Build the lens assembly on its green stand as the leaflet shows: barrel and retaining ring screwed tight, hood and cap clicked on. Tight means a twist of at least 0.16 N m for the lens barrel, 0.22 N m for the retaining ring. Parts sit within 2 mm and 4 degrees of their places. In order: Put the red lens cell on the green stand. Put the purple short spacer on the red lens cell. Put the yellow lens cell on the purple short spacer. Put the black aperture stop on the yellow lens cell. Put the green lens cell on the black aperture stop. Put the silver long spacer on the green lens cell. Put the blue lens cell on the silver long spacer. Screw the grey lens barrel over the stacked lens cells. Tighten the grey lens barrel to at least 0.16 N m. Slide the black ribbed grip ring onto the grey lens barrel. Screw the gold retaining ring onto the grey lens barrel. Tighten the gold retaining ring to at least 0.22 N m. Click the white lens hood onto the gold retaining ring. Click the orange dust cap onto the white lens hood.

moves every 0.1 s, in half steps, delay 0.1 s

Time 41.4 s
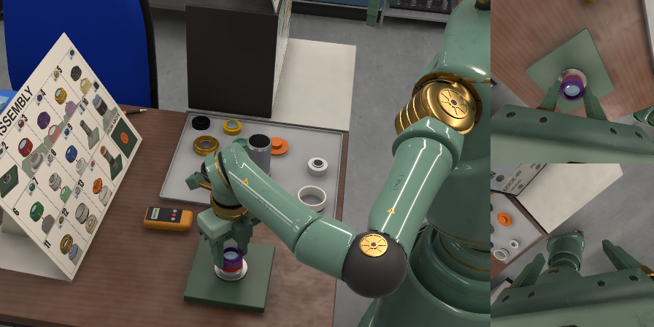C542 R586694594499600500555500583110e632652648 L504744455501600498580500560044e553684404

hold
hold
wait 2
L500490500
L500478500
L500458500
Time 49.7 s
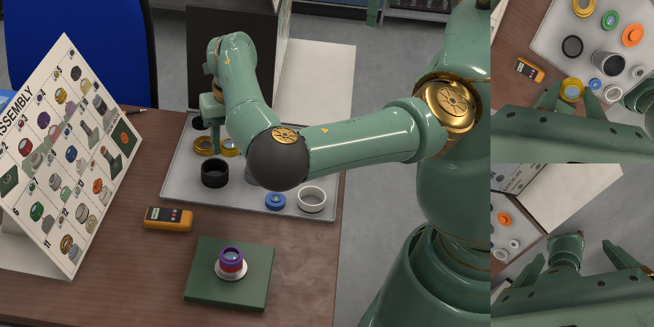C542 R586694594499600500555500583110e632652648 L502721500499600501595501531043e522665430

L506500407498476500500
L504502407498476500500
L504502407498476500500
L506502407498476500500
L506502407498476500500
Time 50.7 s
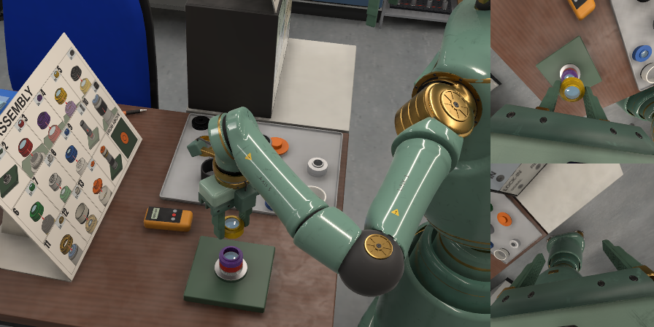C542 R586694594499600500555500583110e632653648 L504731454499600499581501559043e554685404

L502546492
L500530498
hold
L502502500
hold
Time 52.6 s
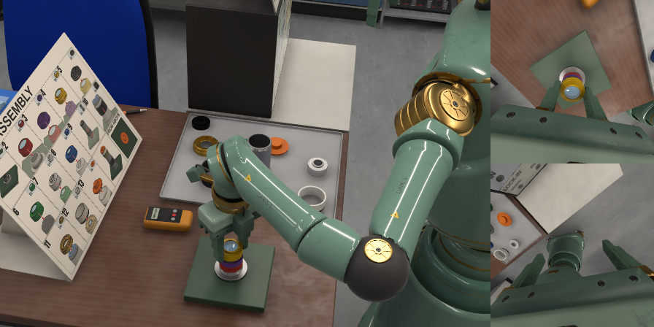C542 R586694594499600500555500583110e632652648 L504739455500600499580501560043e554686404

hold
L500502500
L502502500
L502502498
hold
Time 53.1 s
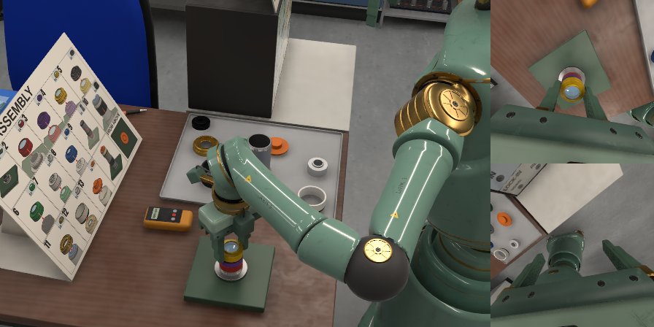C542 R586694594499600500555500583110e632652648 L504740455500600499580501560043e554686404

L500502500e500508502
L500502502
L502502500
L502502500
L500502500
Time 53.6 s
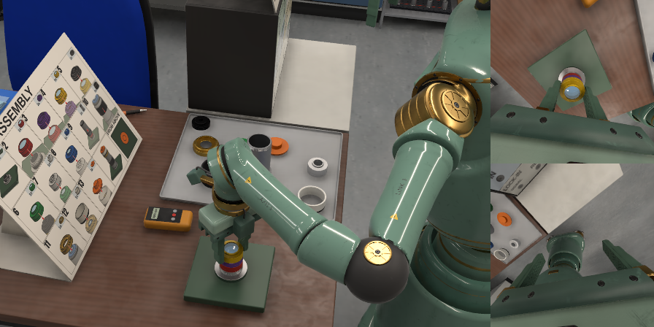C542 R586694594499600500555500583110e632652648 L504741455500600499580501560043e554687404

L500504500
hold
L500500500
hold
hold
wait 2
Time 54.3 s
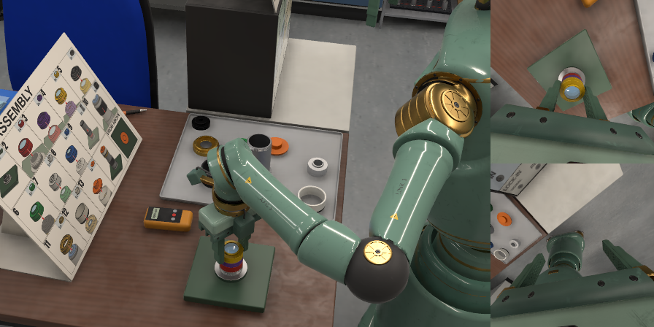C542 R586694594499600500555500583110e632652648 L504741455500600499580501560043e554687404

hold
L502500498
L503498497
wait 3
L500500500
L498500500500500500514
L498500500500500500511
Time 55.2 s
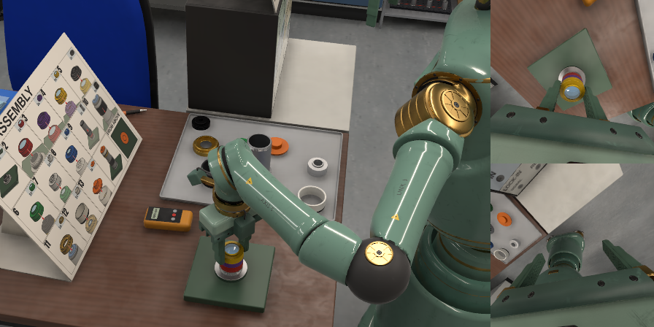C542 R586694594499600500555500583110e632652648 L504741455500600499580501560057e554687404

L500500500
hold
hold
hold
L500490500
L500476500
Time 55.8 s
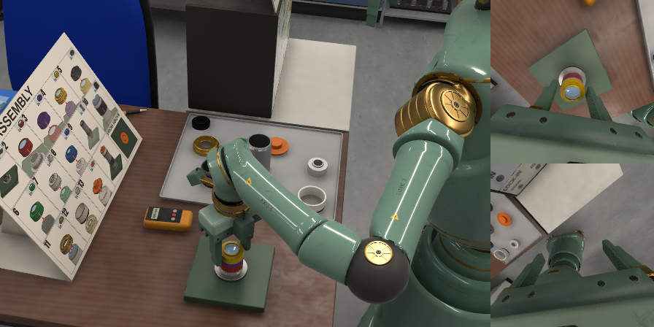C542 R586694594499600500555500583110e632652648 L504739455500600499580501560054e554687404

L500456500
L499440504
L497434524500506500500
L492436547500514500500
L487458571500520498500
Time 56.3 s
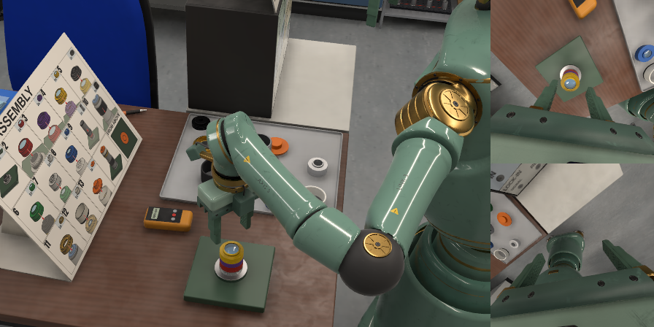C542 R586694594499600500555500583110e632652648 L502724462499600500584501554054e549681406

L482482584500522498494
L478496589500522500500
L479498594500522502494
L481500594500524500500e433456563
L481500594502524500494e437456570
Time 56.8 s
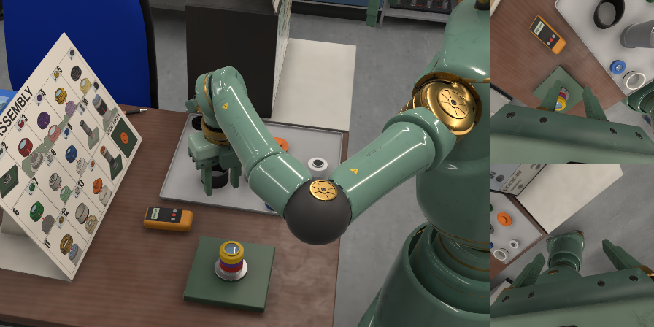C542 R586694594499600500555500583110e632652648 L497723485500600499593500537042e529669421

L481498594502524502500
L481500594502524502500
L482500590502522500500
L483500588502522500500
L480500590502524500500
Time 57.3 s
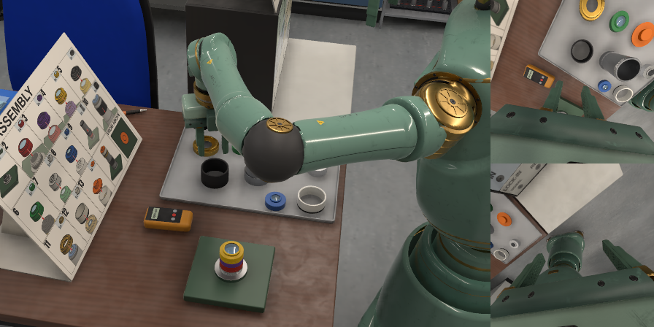C542 R586694594499600500555500583110e632652648 L492723512500600499599500514036e516662443

L480498592502524502500
L480498592502524502500
L480500592502524500500
L479500594502522500500
L479502596502522502500
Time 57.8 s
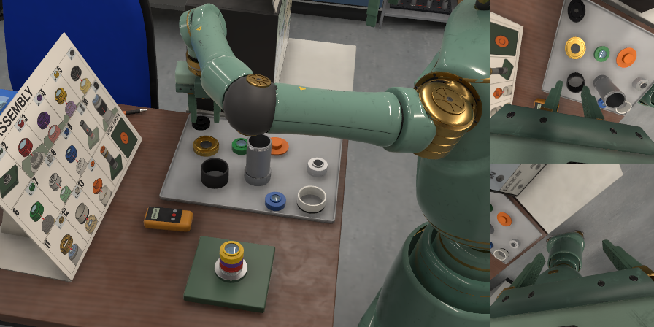C542 R586694594499600500555500583110e632652648 L487723535501600499600499494036e510661468

L482512592502518502500
L485526587502510502500
L487546579502506502500e506528585
L488562571e511534578
L491564558e513542564
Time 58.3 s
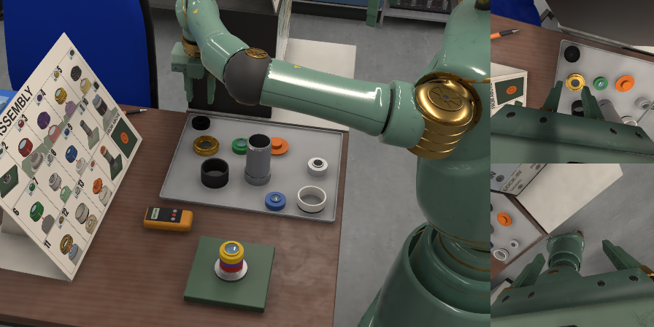C542 R586694594499600500555500583110e632652648 L484733559501600499599499484036e511668493

L496556544e512540550
L498540528e509528533
L497524516
hold
L498502500
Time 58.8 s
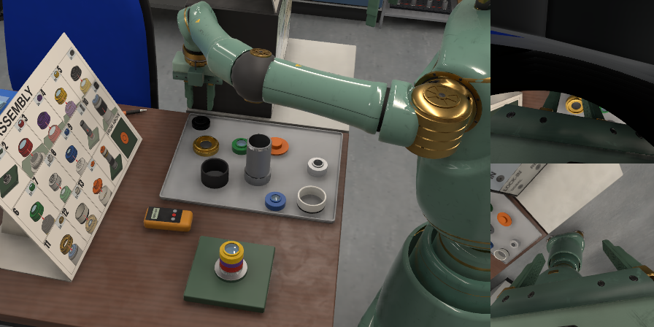C542 R586694594499600500555500583110e632652648 L484742566500600499599500484036e513675502

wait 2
L500498500
hold
L500502500
L500508498
L502518498
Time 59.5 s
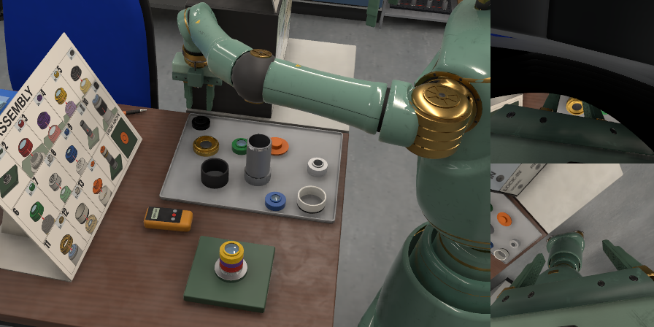C542 R586694594499600500555500583110e632652648 L483743566499600499599501484036e513675502

L504528501
L504530501
L502526500
L502518500
L502510500
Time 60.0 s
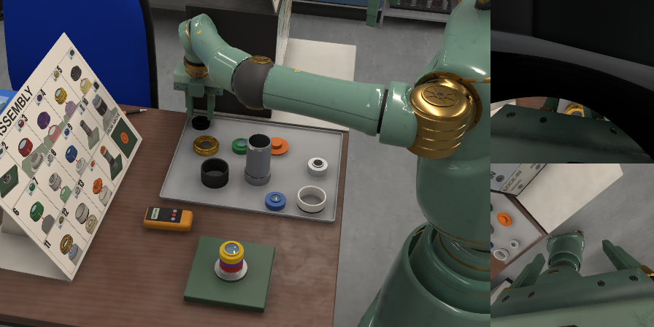C542 R586694594499600500555500583110e632652648 L484750566500600499599500484036e514680503

L502504500
hold
hold
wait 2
L500502500
hold
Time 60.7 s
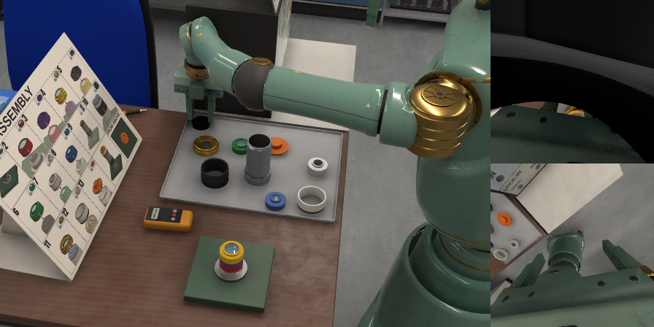C542 R586694594499600500555500583110e632652648 L484751566499600499599501484036e514680503

L502502500
L502502498
L500502498
L500502498
hold
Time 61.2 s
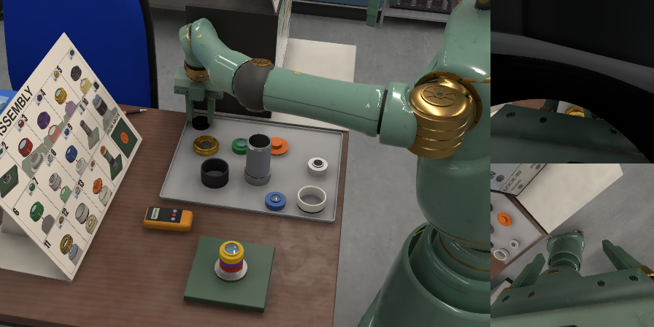C542 R586694594499600500555500583110e632652648 L484752566499600499599501484036e514681503

L500502500
hold
hold
L500500498
L500502498
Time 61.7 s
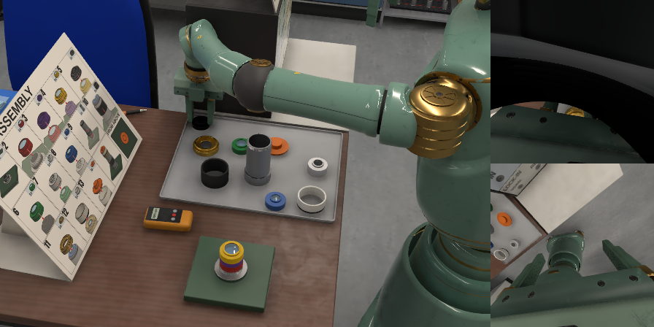C542 R586694594499600500555500583110e632652648 L484753566499600499599501484036e514681503

L500502500
L500502500
hold
L502502498
L502504498
L500498500
hold
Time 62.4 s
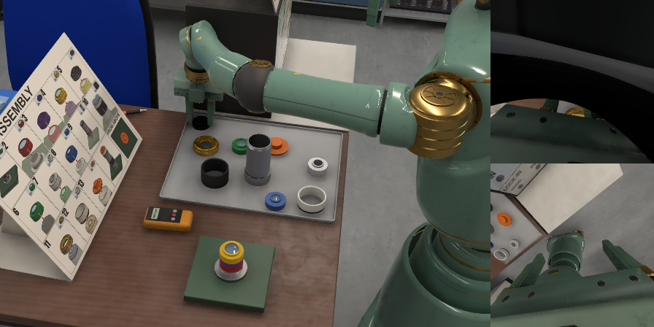C542 R586694594499600500555500583110e632652648 L484753566499600500599501484036e514681503

hold
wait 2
L502500498
L502500498502500500494
hold
L500500498500500500494
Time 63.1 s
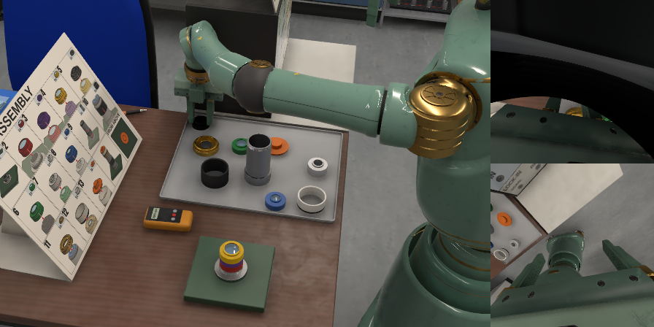C542 R586694594499600500555500583110e632652648 L484753566499600500599501484030e514681503

hold
L500500500500500500494
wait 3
L500490498
L500478498
L499460496
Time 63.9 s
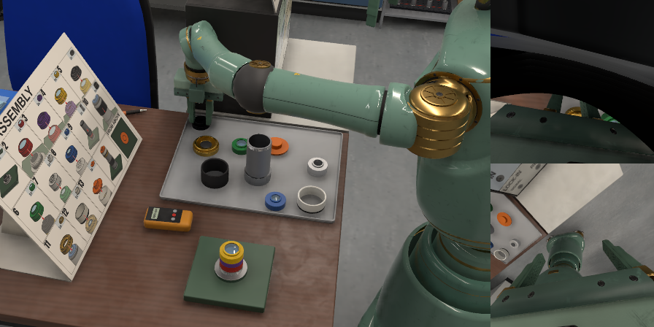C542 R586694594499600500555500583110e632652648 L484752566499600500599501484029e514680502

L500444490
L502432482
L503426476
L503426466
L503430458498498500500
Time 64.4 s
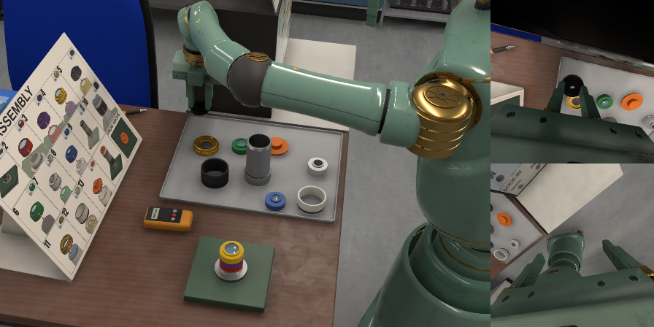C542 R586694594499600500555500583110e632652648 L484733561499600501599501484029e511670494

L503436447498494500500e493456447
L505444440498492498500e497456440
L509454430500486498500
L512464425500480498500
L517482422498478498500
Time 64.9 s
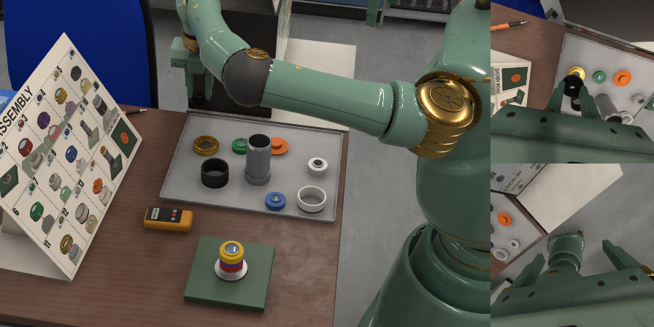C542 R586694594499600500555500583110e632652648 L485720546498600501600502493029e510660476

L518494420498480500500
L516498418498480500500
L516496418498478498500
L518496418498478498500
L520498420500478498500
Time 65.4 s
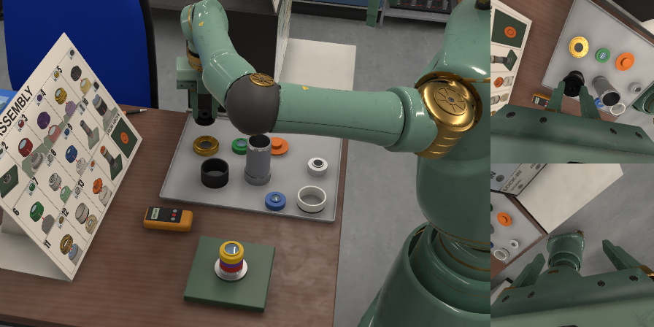C542 R586694594499600500555500583110e632652648 L489719524499600500599501513029e513659454

L520500420500478500500
L520500418498480500500
L518500416498480498500
L516500416498478498500
L516500418498478500500
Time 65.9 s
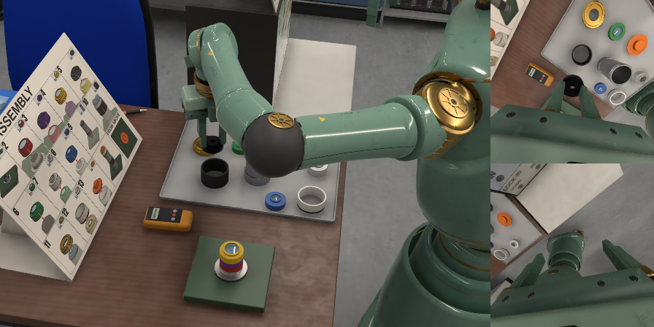C542 R586694594499600500555500583110e632652648 L494719502499600500595501532029e521662433

L518500420498478500500
L520502420498478500500
L520502420498480498500
L520500420498480498500
L520498420498478500500
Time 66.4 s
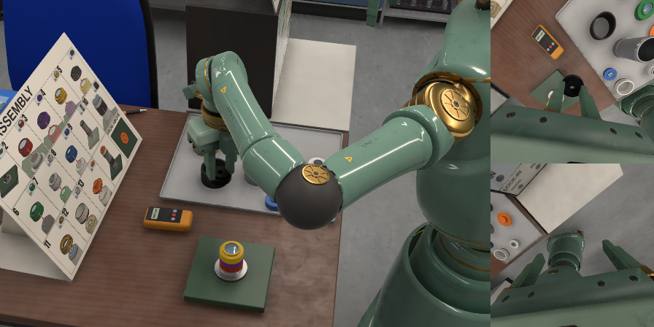C542 R586694594499600500555500583110e632652648 L499719481500600500587500550029e534671416

L518498418498482500500
L518504418500486500500
L519514422500492500500e561552466
L517528430
L512542454
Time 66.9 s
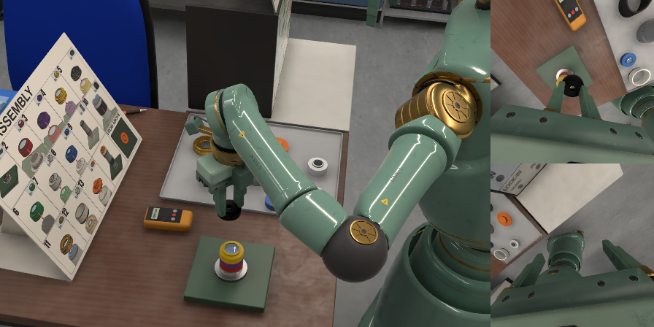C542 R586694594499600500555500583110e632652648 L504721460499600500580501560029e551684405

L508552473
L505542487498500500500
L501526494e509514498
L500512500
hold
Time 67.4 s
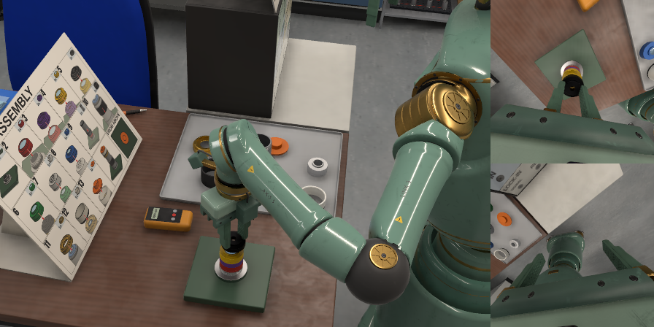C542 R586694594499600500555500583110e632652648 L505731454500600499580501560029e554688404

hold
hold
L500500500
L500504502
L498508502
L496508499
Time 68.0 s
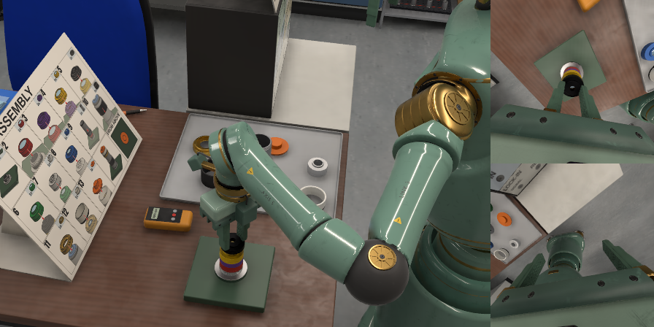C542 R586694594499600500555500583110e632652648 L504732455500600499580501560029e554688404

L498506500
hold
L500500500
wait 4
L502500500
L502502500
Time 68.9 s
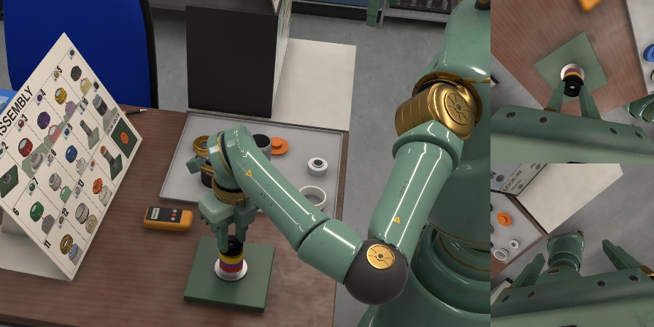C542 R586694594499600500555500583110e632652648 L504733455500600499580501560029e554688404

L502502498
L500502498
L500502500
L502502500
L502502500
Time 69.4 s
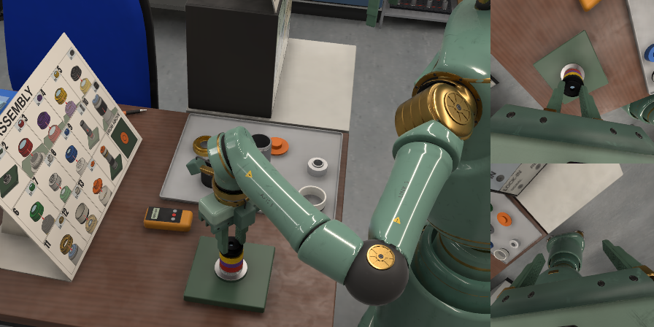C542 R586694594499600500555500583110e632652648 L504734455500600499580501560029e554689404

L500502502
L500502502
L500502500
L502504500
hold
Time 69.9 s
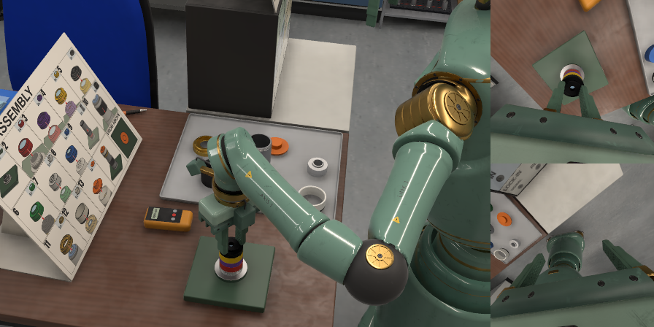C542 R586694594499600500555500583110e632652648 L504735455499600499580501560029e554688404

L500500500
hold
hold
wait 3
L502500498
L502500498500500500527
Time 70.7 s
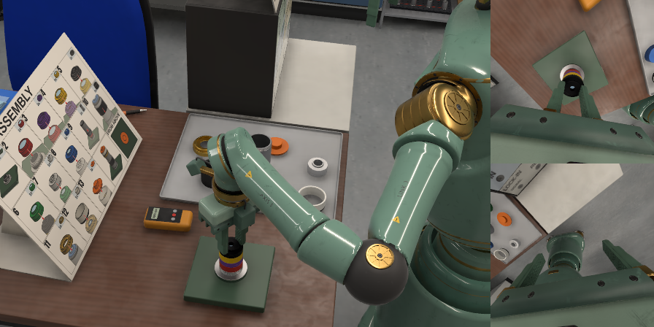C542 R586694594499600500555500583110e632652648 L504735455500600499580501560029e554688404

hold
hold
hold
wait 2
L500488500
L500476500
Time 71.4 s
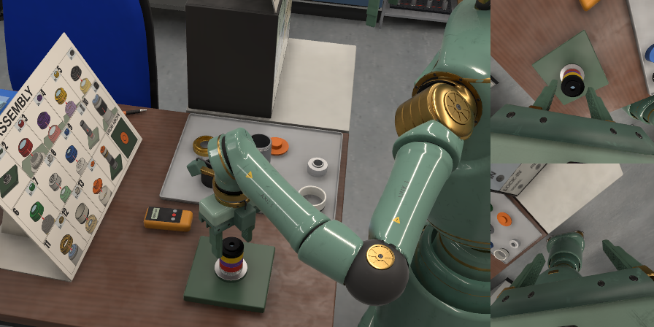C542 R586694594499600500555500583110e632652648 L504735455500600499580501560056e554688404

L500456502
L500442510
L502450537500498500500
L502466566500496500500
L504484585500496500500
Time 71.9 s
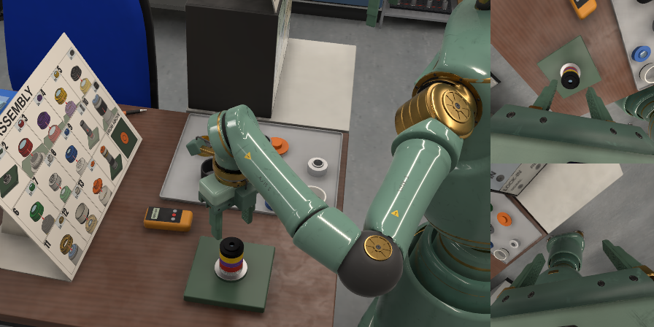C542 R586694594499600500555500583110e632652648 L504723460499600499579501561056e547681407

L507494592500494500500
L505498591500494498500
L503500591502494498500
Re500500502 L505500591502494500500e442452557
L507498592502494500500e443452563
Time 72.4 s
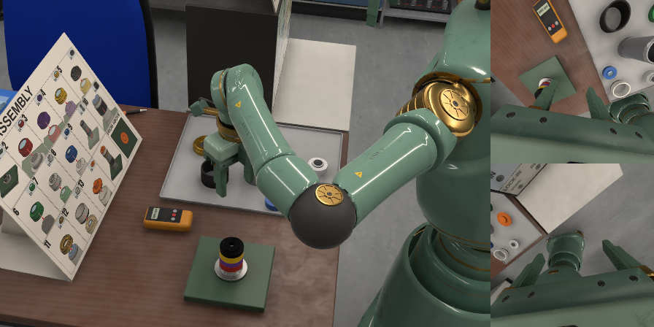C542 R586694594499600500555500583110e632652648 L505722485500600499576501565056e530668420

L505496591502494500500e450456569
L503496591502494500500e453460576
L503496591502494500500
L504496593502494500500
L504498593502494500500
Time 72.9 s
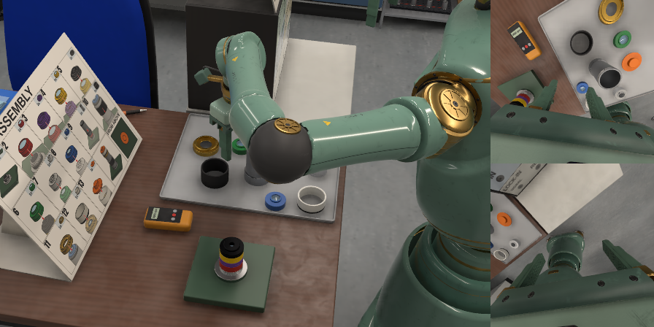C542 R586694594499600500555500583110e632653648 L507721510500600499572501570056e517658442

L502500593502494500500
L502498593502494502500
L503500591502494502500
L503512587502494500500
L503532580
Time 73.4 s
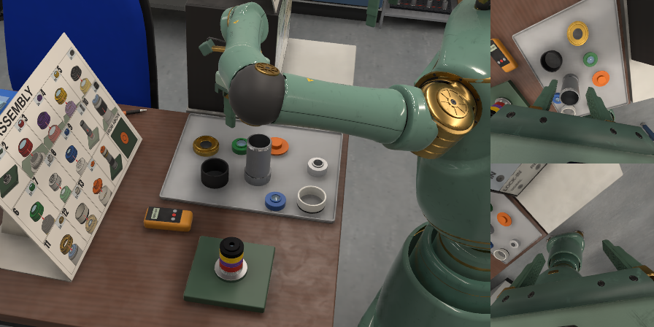C542 R586694594499600500555500583110e632653648 L508722535500600498568501574056e512654467

L502556558
L499576533
L497580512
L500572502
L498550498
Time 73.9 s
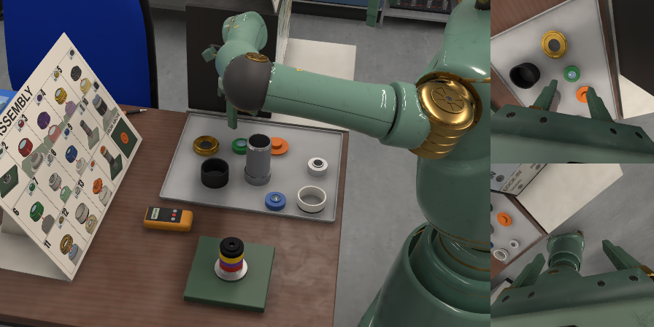C542 R586694594499600500555500583110e632653648 L509739546501600498567501574056e509664478

L501528496
L501512496
hold
hold
hold
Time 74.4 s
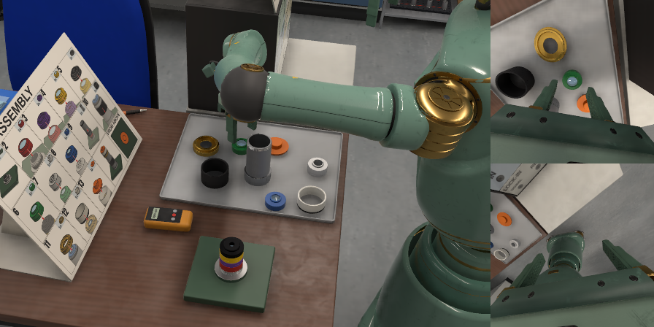C542 R586694594499600500555500583110e632653648 L509745546500600499567501574056e509666478

L500506500502498500500
L500514500
L500526500
L500534500
L502534500
L500526500
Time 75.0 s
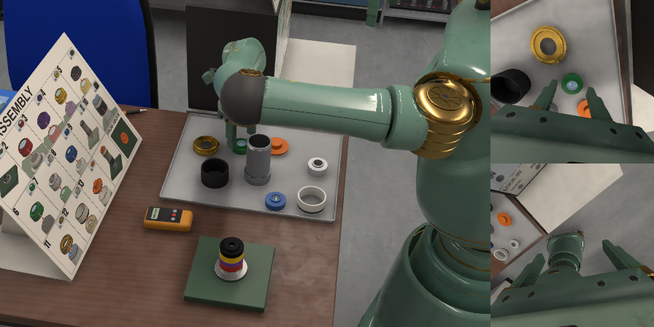C542 R586694594499600500555500583110e632653648 L508752546500600500566500575056e509671479

L500518498
L500508498
hold
L502500500
hold
hold
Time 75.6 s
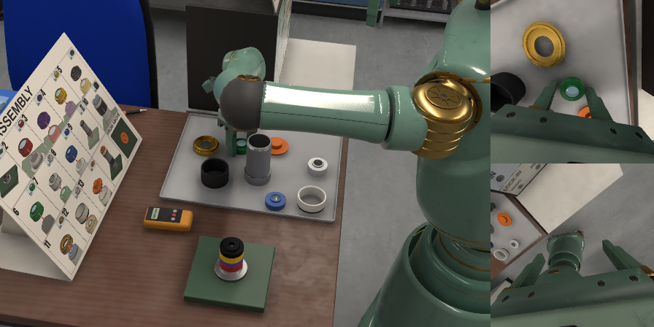C542 R586694594499600500555500583110e632653648 L509755546500600500566500575056e508673479

L500498498500500500494
hold
L500498500500500500494
hold
L502500500500500500494
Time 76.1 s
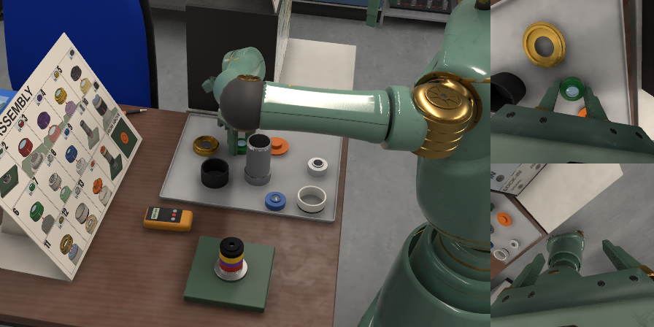C542 R586694594499600500555500583110e632653648 L508755546500600500566500575045e508673479

hold
hold
hold
L500490498500500500494
L502478498
L502456500e502468498
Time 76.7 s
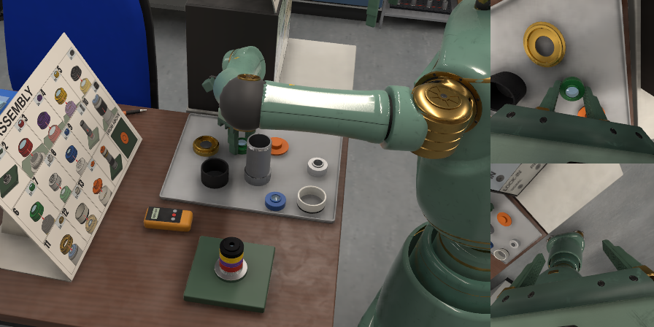C542 R586694594499600500555500583110e632653648 L509752546500600500566500575043e508671479

L502438502
L502426500
L502420500
L500414498
L499414494
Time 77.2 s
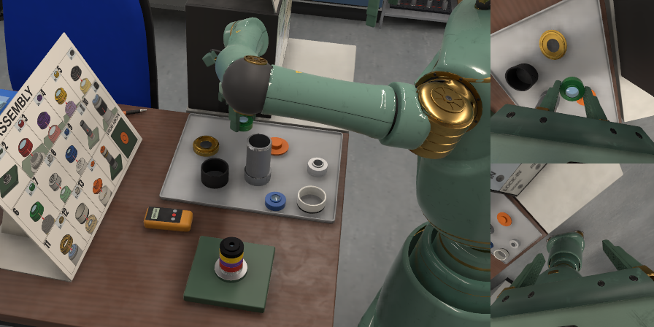C542 R586694594499600500555500583110e632653648 L509731546500600500566500575043e510659476

L499422477
L499434459500502500500
L498458436500504500500
L497478420498506500500
L497492411498506500500
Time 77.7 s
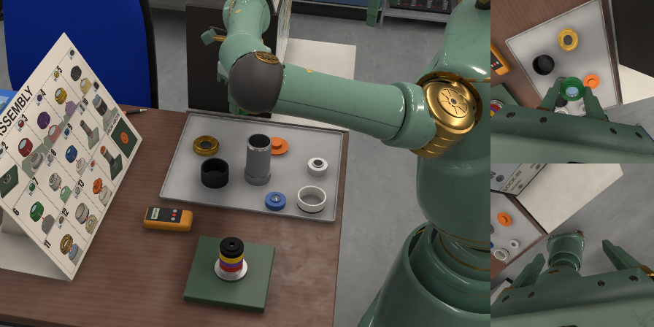C542 R586694594499600500555500583110e632653648 L508719533499600500569500573043e513653461

L497498409498506500500
L497498409498506500500
L497498409498506500500
L499500412498506500500
L499502412498508500500
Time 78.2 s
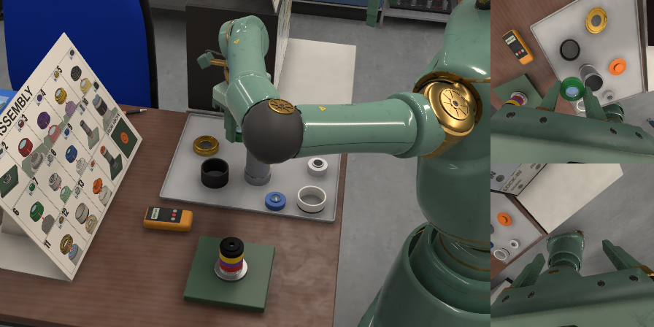C542 R586694594499600500555500583110e632653648 L507718507500600500573500568043e519658437

L497502411498508500500
L497502409498506500500
L497500411498506500500
L494500415498506500500
L494500415498506500500
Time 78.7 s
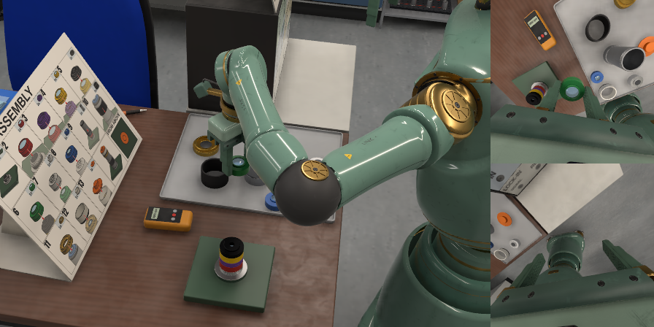C542 R586694594499600500555500583110e632653648 L505718483500600500577500564043e532669418

L497500413498506500500
L497500411498506502500
L497500411498504502500
L497510413498502500500e554548471
L497522421e550550476
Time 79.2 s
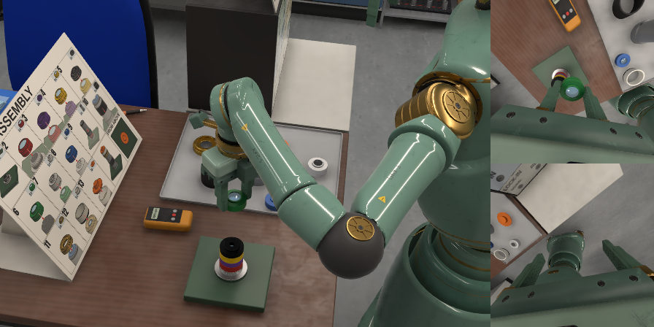C542 R586694594499600500555500583110e632653648 L504720460499600500580500560043e548682406

L499540449e536540487
L500552473
L500544490
L501528496
L500514498
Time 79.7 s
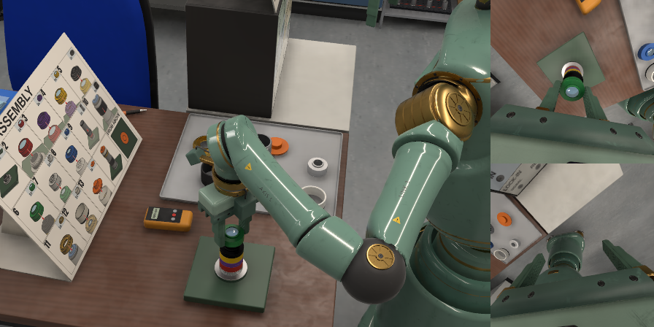C542 R586694594499600500555500583110e632653648 L504730455500600499580501560043e554689404

hold
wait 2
L502500500
L502504502
L502506502
L502508500500502500500
